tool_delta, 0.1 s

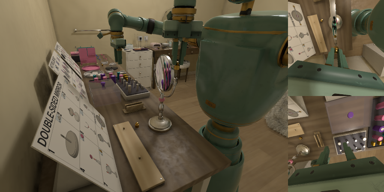R -141 206 835, 0 100 0, -45 0 89, 45. L 115 120 498, 0 100 0, 100 0 3, 12. Camera 459, 1 45 89, 100 -2 0

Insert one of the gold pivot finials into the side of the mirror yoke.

R500500500 L500500504500500500488
